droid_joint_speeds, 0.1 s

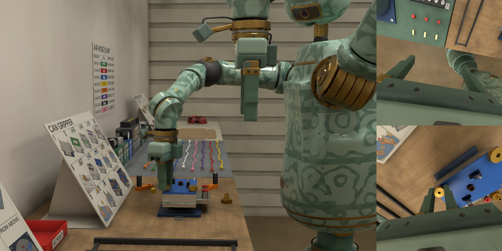R joints 103 -2 -114 76 -100 80 -108, 473 48 90, 1 1 -100, -36 -93 -1, 22. L joints 28 142 -20 127 160 -85 35, 276 413 325, 0 0 -100, 0 -100 0, 110. Torso joints 353. Base. Camera 324 1140 384, 8 -99 -12, -100 -8 0

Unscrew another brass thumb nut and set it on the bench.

[0.05, -0.03, -0.07, -0.01, 0.10, -0.08, -2.02, 1.00, 0.00, 0.00, 0.00, 0.00, 0.00, 0.00, 0.00, 0.00, 0.000, 0.000, 0.000, 0.00]
